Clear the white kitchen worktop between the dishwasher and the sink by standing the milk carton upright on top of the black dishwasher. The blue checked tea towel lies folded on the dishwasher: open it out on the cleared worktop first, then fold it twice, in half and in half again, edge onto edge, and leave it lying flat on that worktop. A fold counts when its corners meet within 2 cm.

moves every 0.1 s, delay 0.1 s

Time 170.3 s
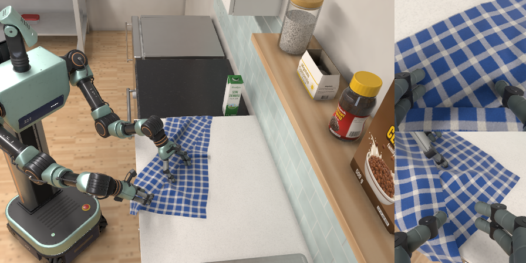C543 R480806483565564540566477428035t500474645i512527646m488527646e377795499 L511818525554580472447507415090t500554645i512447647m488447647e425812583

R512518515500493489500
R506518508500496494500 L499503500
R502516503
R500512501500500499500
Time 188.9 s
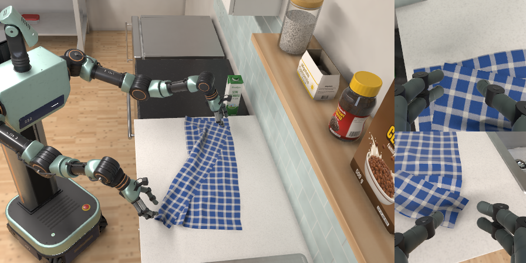C543 R487802464571570487494488401042t500470645i512529646m488529646e381793505 L559805597544590499485507401042t500530645i512471647m488471647e460780616

hold
L500502500t500501500i500499500m500499500
L501506500
L502512499500501500500
L504517499500502500500
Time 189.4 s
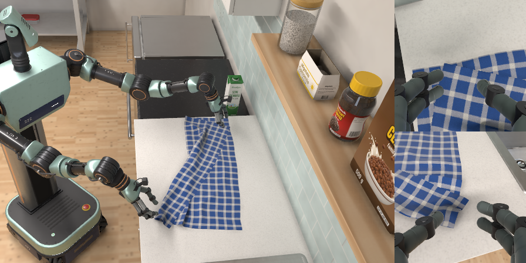C543 R487802464571570487494488401042t500470645i512529646m488529646e381793505 L559806597544590499485507401043t500531645i512471647m488471647e460780616

L504518499
L503518499500502499500
L501514500
L500510500
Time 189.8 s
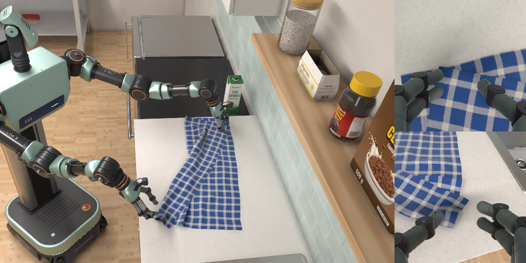C543 R488802464571570487494488401042t500470645i512529646m488529646e381793505 L562815597544590498483507402043t500531645i512470647m488470647e460780616

L498506500
L498502499500500500500t500496500i500504500m500504500
L498501500t500495500i500505500m500505500
R499499500 L498501500501500500500t500495500i500505500
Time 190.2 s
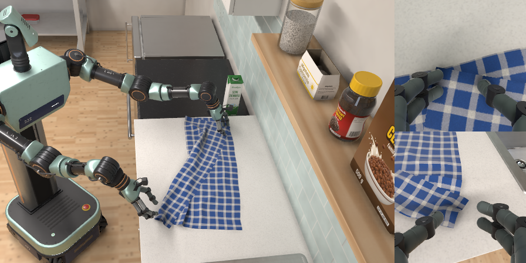C543 R487802464571570487494488401042t500470645i512529646m488529646e381793505 L562818597545589498482507402043t500530645i512471647m488470646e460781616

Lt500495500i500505500m500505500
L497501499501500500500t500495500i500505500m500505500
L497501499501500500500t500495500i500505500
L497501499502500500500t500495500i500505500m500505500
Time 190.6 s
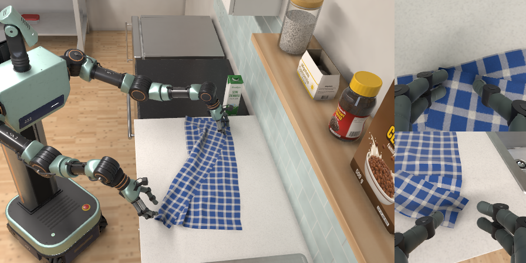C543 R487802464571570487494488401042t500470645i512529646m488529646e381793505 L562818597545589500482509402031t500524645i512477647m488475646e460781615

L497501499502500500500t500495500i500505500m500505500
L498501500502500500500t500495500i500505500m500505500
L498501501503500500500t500495500i500505500m500505500
L498501500503500500500t500495500i500505500m500505500
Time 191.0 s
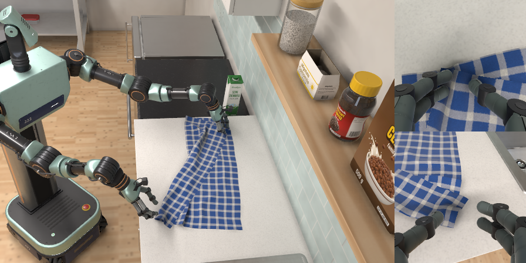C543 R487802464571570487494488401042t500470645i512529646m488529646e381793505 L562818597545589502482511402021t500519646i512483647m488478647e460781614

L498501500503500499500t500495500i500505500m500505500
L497501500503500499500t500495500i500505500m500505500
Lt500495500i500505500m500505500
Lt500495500i500506500m500506500
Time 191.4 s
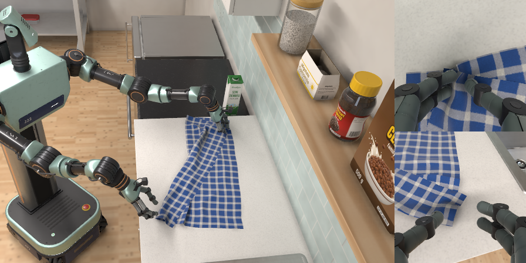C543 R487802464571570487494488401042t500470645i512529646m488529646e381793505 L562818596546588506482516403012t500514646i512488647m488482647e459781613

L498502501501500500500t500494500i500506500m500506500
Lt500493499i500506499m500506499
L498501500501499501500t500493499i500507499m500507499
L498500500t500493499i500506499m500502499
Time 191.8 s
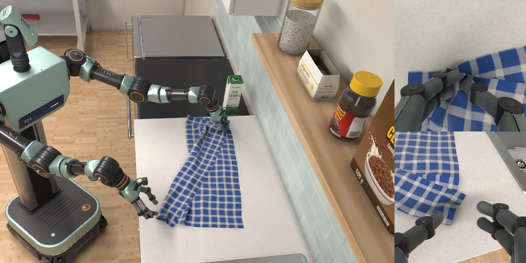C543 R487802464571570487494488401042t500470645i512529646m488529646e381793505 L562818597547588507482517403003t500510646i512493647m488486647e459781613

L497499500500500500500t500495499
L497498500t500486493i500511495m500510496
Lt500475485i500520489m500520492
Lt500468477i500527483m500526487
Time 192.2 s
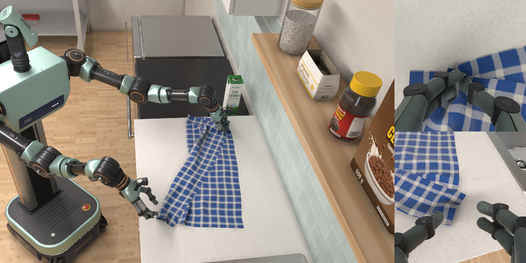C543 R488802464571570487494488401042t500470645i512529646m488529646e381793505 L562818596546588507483517403000t500507647i512494648m488488646e459781613

Lt500469478i500527484
Lm500521489
Lt500470479i500526485
L498498501
L497495501
L495490500
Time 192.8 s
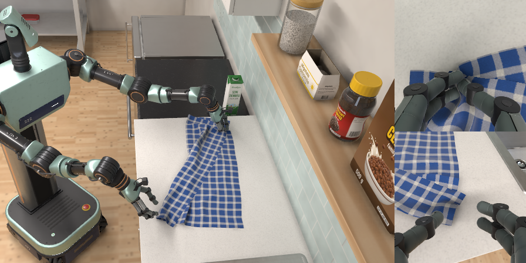C543 R487802464571570487494488401042t500470645i512529646m488529646e381793505 L562818597546588507483517403000t500505645i512495647m488493645e459781613

L492485500
L491481500
L490478500
L491479500
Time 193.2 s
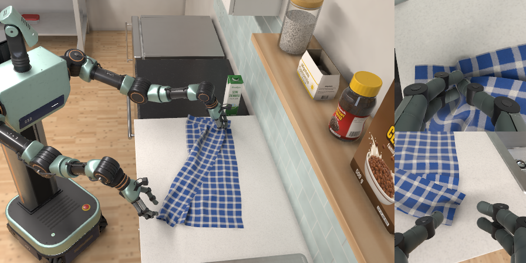C543 R488802464571570487494488401042t500470645i512529646m488529646e381793505 L560812597546588507483517403000t500505645i512495647m488493645e459782613

L493484500
L495489500
L497494500
hold
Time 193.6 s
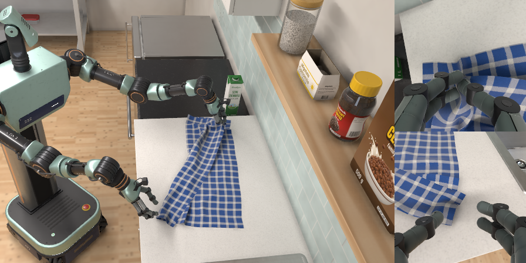C543 R487802464571570487494488401042t500470645i512529646m488529646e381793505 L558806597546588507483517403000t500505645i512495647m488493645e459782614

hold
hold
hold
L495496500
L492494501499501500500
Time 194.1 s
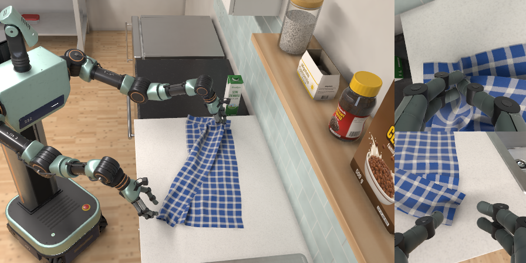C543 R488802464571570487494488401042t500470645i512529646m488529646e381793505 L558805597546588507483517403000t500505645i512495647m488493645e459782614

L489491502497501499500
L486489503495501499500
L483485504494502499500
L480483504494502499500
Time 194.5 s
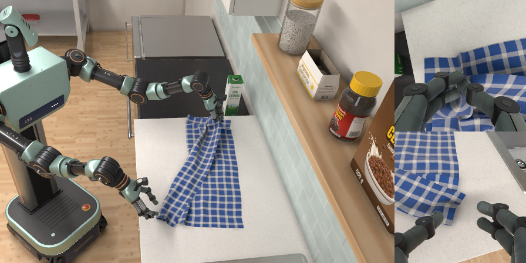C543 R488802464571570487494488401042t500470645i512529646m488529646e381793505 L553801597547588502481512403000t500505645i512495647m488493645e458786618

L479482504494502499500
L478483503493503499500
L475484503494504499500
L473485504495504498500
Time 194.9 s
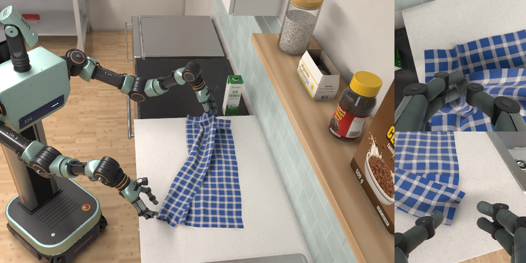C543 R487802464571570487494488401042t500470645i512529646m488529646e381793505 L544794599549587492477503403000t500505645i512495647m488493645e457791627

L470486505496504497500
L468488505497505496500
L465489505497505496500
L464490505498505496500
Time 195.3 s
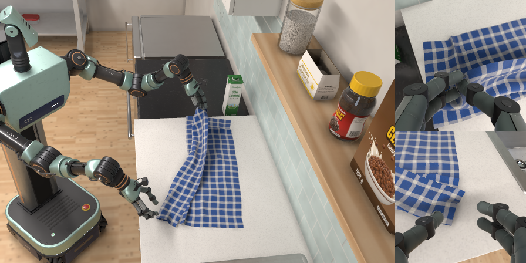C543 R488802464571570487494488401042t500470645i512529646m488529646e381793505 L531789601553583484471500404000t500505645i512496647m488493645e454795641

L463493505499505497500
L463496504499504499500
L462500503500503501500
L463504503501502503500
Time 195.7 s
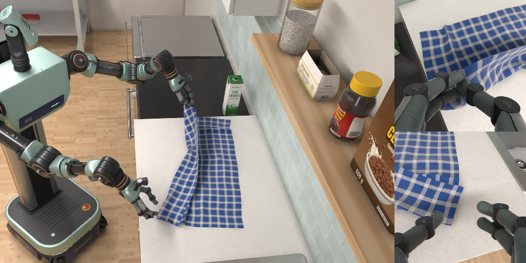C543 R487802464571570487494488401042t500470645i512529646m488529646e381793505 L515787602555581479465500406000t500505645i512496647m488493645e448793660

L462507502501501505500
L462509502501500506500
L464511503502501507500
L465512503503502508500
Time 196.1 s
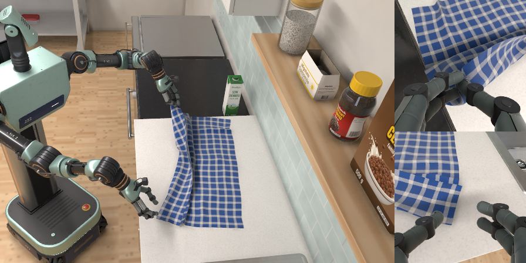C543 R487802464571570487494488401042t500470645i512529646m488529646e381793505 L499791603550585481464500407000t500505645i512496647m488493645e443782676

L466514502504504510500e491475518
L469516502504505510500e493476512
L470518502504505511500e494480509
L470519502504506511500
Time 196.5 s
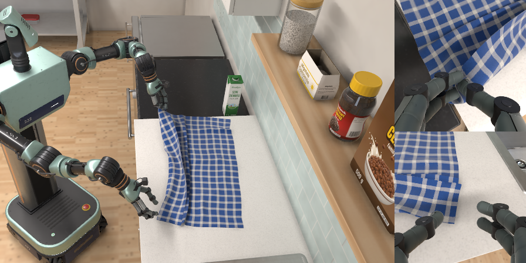C543 R487802464571570487494488401042t500470645i512529646m488529646e381793505 L485798604536592484458501409000t500505645i512496647m488493645e438769684

L473518502504507510500e499499500
L475518502505507509500
L477517502504507508500e501518495
L480516502504506507500e500513499
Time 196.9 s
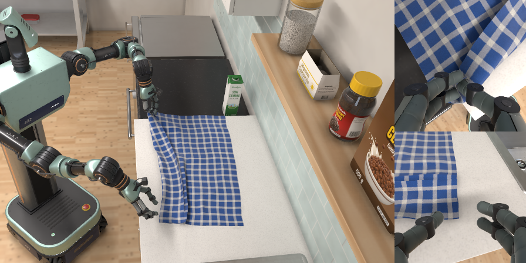C543 R487802464571570487494488401042t500470645i512529646m488529646e381793505 L474807604521597487449500414000t500505645i512496647m488493645e438770685

L481515502504506506500e501519497
L485512501503505505500e501522496
L489508502502504503500e499517494
L493505502502502502500
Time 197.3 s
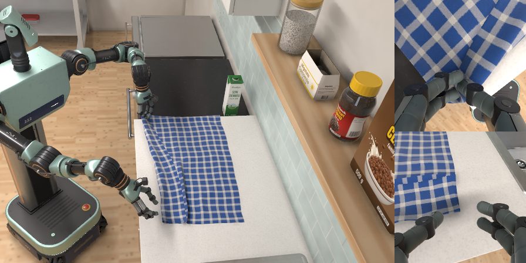C543 R487802464571570487494488401042t500470645i512529646m488529646e381793505 L467813605512599491442499418000t500504645i512496647m488493645e437776684

L495502501501501501500
hold
hold
hold
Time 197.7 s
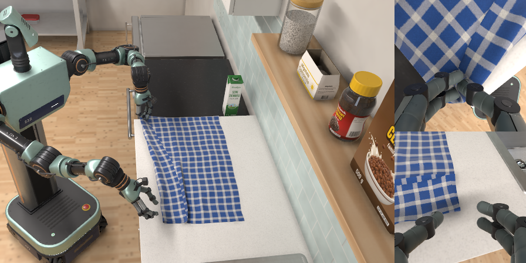C543 R487802464571570487494488401042t500470645i512529646m488529646e381793505 L466815605510599492441500419000t500504645i512496647m488493645e437780683

hold
hold
L500499502
hold
hold
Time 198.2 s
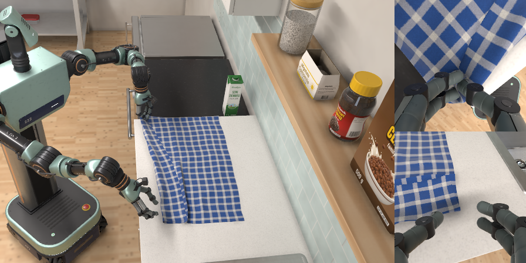C543 R487802464571570487494488401042t500470645i512529646m488529646e381793505 L466815605510599492441500419000t500504645i512496647m488493645e437779683

hold
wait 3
R503501502500499498500
R508504504499497495500t500506499i500495499m500495499 L498499501
R514508508498495491500t500502500i500497500m500497500
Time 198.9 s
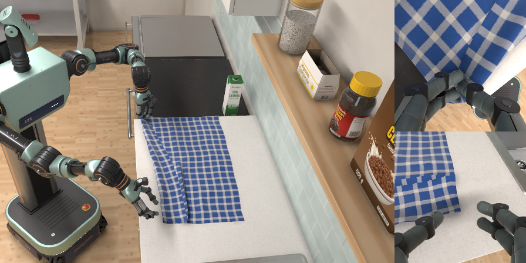C543 R488802464571569488495488401042t500470645i512529646m488529646e381793505 L466815605510599492441500419000t500504645i512496647m488493645e437778683

R520511511498493488500t500504501i500496501m500496501
R525512512497491486500t500503501i500496501m500497501
R525514512497490485500t500506499i500495499m500495499
R521513511498492487500t500517494i500487496m500487496
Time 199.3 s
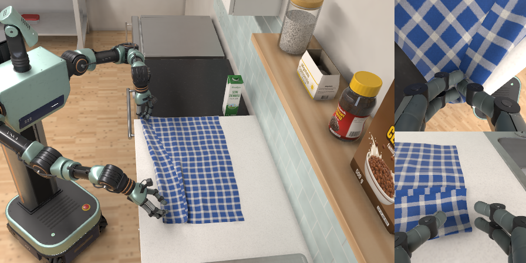C543 R498807469583556493503484401034t500474645i512525647m488525647e380795506 L466815606510599492441500419000t500504645i512496647m488493645e437778683

R515512507498495490500t500500501i500499500m500499500
R508511504499497494500t500496501
R501511502t500492503
R499510501500499499500i500503501
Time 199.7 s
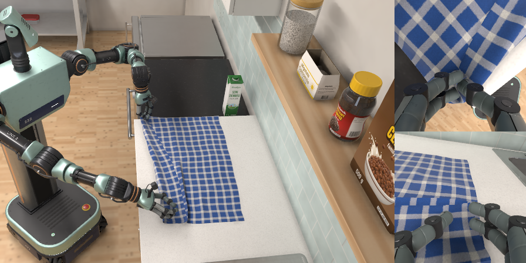C543 R506813472590543500509481402024t500480645i512520646m488521646e381794506 L466815605510599492441500419000t500504645i512496647m488493645e437778683

R498510500
R498506499
R498504500
hold
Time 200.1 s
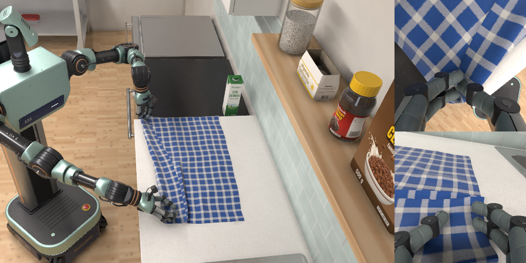C543 R506817472590543501510480402029t500476645i512523647m488523646e380795505 L466815605510599492441500419000t500504645i512496647m488493645e437777684

hold
hold
R495499500
R493499499500499500500
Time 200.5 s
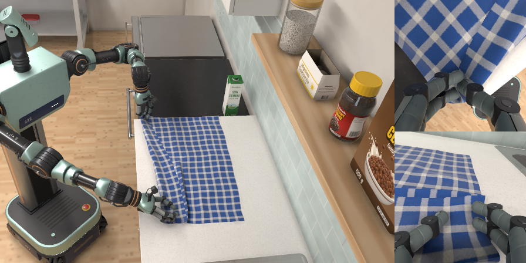C543 R506818473590543501510480402029t500476646i512523647m488523646e380795505 L466815606510599492441500419000t500504645i512496647m488493645e437777684

R489499498
R486498497500498500500
R484499498500497500500
R484498498500497499500
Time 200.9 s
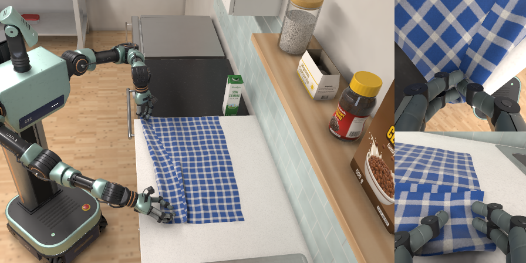C543 R502818472590543502512480403029t500476646i512523647m488523646e378800506 L466815606510599492441500419000t500504645i512496647m488493645e437778683

R485499498
R485499498500498500500
R488499498500498500500
R492498498
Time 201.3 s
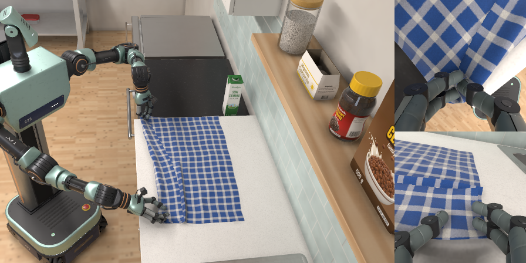C543 R496818471590543505515480403029t500476646i512523647m488523646e374806506 L466815606510599492441500419000t500504645i512496647m488493645e437778683

R495499499500499500500
R498499500
hold
hold
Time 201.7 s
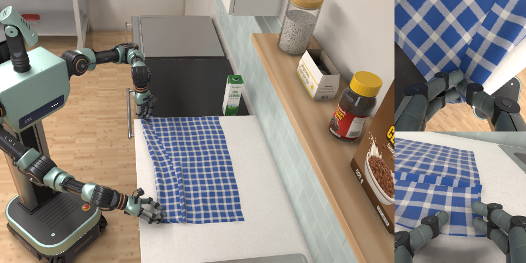C543 R494818471590543507516480403029t500476646i512523647m488523646e373807505 L466815606510599492441500419000t500504645i512496647m488493645e437778683

R497498500
R494498499500499500500
R491499498500498500500
R488499498500498500500
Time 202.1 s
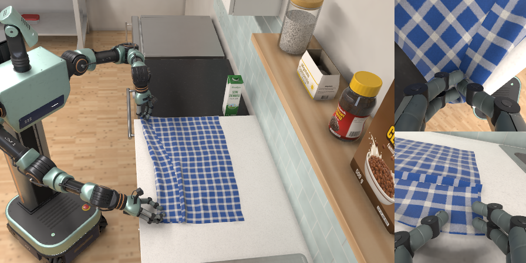C543 R493818471590543508517480404029t500476646i512523647m488523646e372807505 L466815606510599492441500419000t500504645i512496647m488493645e437778683

R486499498500498500500
R486499498500497500500
R487498498
R488499497500498500500
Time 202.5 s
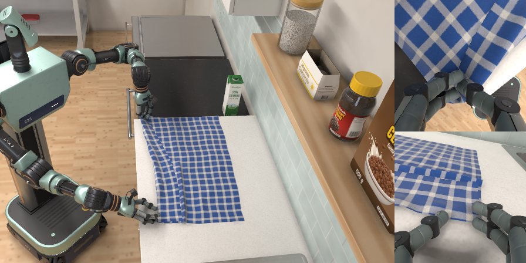C543 R487818470590543511521480404029t500476646i512523647m488523646e369810504 L466815606510599492441500419000t500504645i512496647m488493645e437778684

R490499498501498500500
R493499498
R496499500500499500500
hold
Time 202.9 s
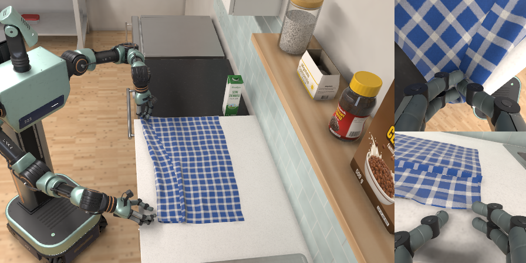C543 R484818469589543513523481405029t500476646i512523647m488523646e367812503 L466815605510599492441500419000t500504645i512496647m488493645e437778684

hold
hold
R500495500t500492500i500508500m500508500
R503491500
R509487502500502500500
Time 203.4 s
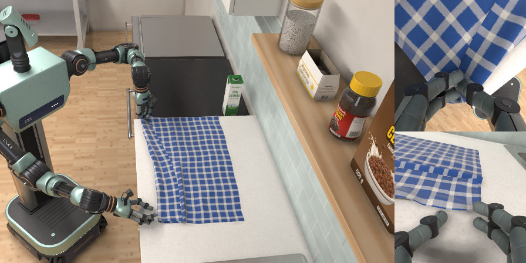C543 R485817469589543513523480405036t500473646i512526647m488526647e367812503 L466815605510599492441500419000t500504645i512496647m488493645e437778683

R516486504501504501500
R525489507502506504500
R530494508502508505500
R530498509501510505500
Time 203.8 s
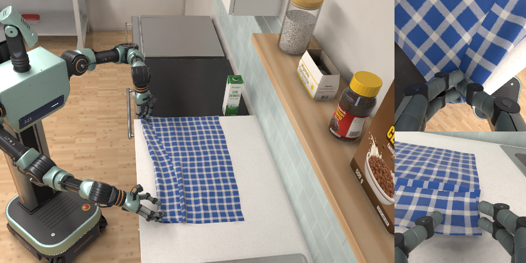C543 R494812471588546508517483403045t500468646i512531647m488531647e373805504 L466815606510599492441500419000t500504645i512496647m488493645e437778684

R527501508501509505500
R519504506501506503500
R510507503501504502500
R502509501
